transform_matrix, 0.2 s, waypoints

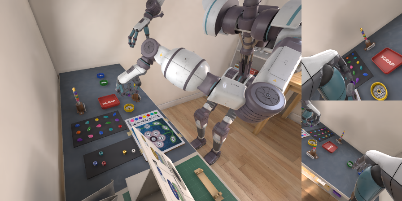R 483 -497 262, 0 0 -100, 100 0 0, 119, tips 21 -13 152, 30 130 154, 6 130 155. L 781 -117 135, 0 0 -100, -99 17 0, 0, tips 24 -43 133, 27 -71 136, 9 -56 79. Base. Camera 1036 446 557, -46 -66 -59, -83 55 3
right matrix: 0.000 1.000 -0.001 0.483 1.000 0.000 0.000 -0.497 0.000 -0.001 -1.000 0.262; gripper: 0.119; thumb: 0.021 -0.013 0.152; index: 0.030 0.130 0.154; middle: 0.006 0.130 0.155
left matrix: -0.166 -0.986 0.000 0.781 -0.986 0.166 0.001 -0.117 -0.001 0.001 -1.000 0.135; gripper: 0.000; thumb: 0.024 -0.043 0.133; index: 0.027 -0.071 0.136; middle: 0.009 -0.056 0.079
base: 0.000 0.000 0.000

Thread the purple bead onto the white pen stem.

right matrix: 0.000 1.000 0.000 0.484 1.000 0.000 0.000 -0.497 0.000 0.000 -1.000 0.261
left matrix: -0.235 -0.972 0.000 0.750 -0.972 0.235 0.001 -0.157 -0.001 0.001 -1.000 0.150; thumb: 0.025 -0.046 0.131; index: 0.028 -0.068 0.134; middle: 0.009 -0.056 0.080
